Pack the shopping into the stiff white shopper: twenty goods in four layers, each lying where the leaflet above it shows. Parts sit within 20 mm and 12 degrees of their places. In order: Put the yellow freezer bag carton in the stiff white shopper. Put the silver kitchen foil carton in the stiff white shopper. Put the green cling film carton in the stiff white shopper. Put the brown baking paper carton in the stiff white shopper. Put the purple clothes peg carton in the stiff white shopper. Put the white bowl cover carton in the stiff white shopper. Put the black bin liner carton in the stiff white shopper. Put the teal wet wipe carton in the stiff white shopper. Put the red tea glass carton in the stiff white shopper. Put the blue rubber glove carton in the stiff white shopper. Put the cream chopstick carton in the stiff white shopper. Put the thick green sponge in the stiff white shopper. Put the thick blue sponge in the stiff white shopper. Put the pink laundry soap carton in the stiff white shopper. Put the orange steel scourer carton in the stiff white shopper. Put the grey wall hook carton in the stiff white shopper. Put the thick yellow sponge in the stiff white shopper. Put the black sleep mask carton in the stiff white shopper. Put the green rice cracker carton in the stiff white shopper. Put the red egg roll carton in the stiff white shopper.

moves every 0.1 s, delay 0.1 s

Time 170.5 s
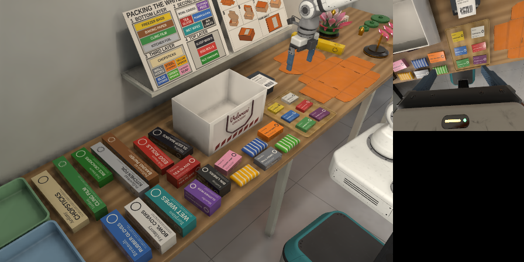C541 R605675558500600500581500559110e656572495

hold
R500503500
R500510500e500509500
R500518500e500518500
R500521500e501523499
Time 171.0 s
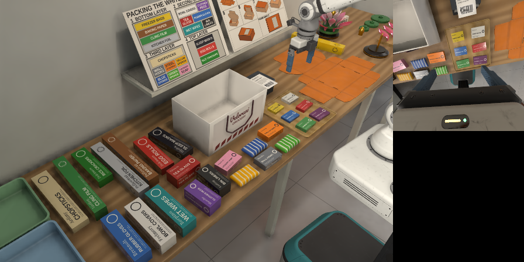C541 R605678558500600500581500559110e656573495

R500518500e501520499
R500511500e501513499
hold
hold
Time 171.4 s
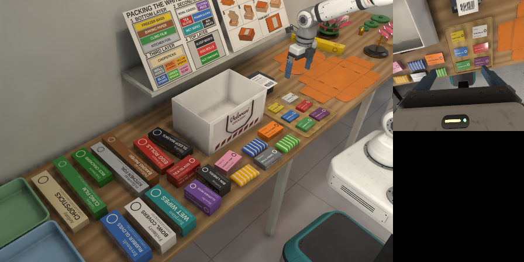C541 R605684559500600500581500559110e656581495

hold
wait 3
B500500503
B501500509
B501500517
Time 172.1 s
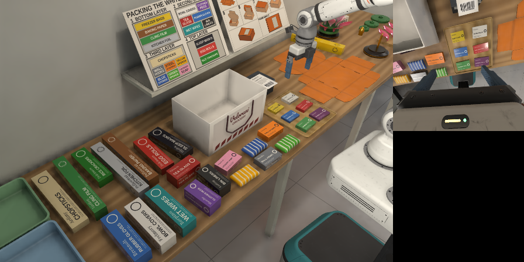C541 R605684559500600500581500559110e656581495

B501500527
R500500499 B502500536
R500500499 B503501545
B504501553
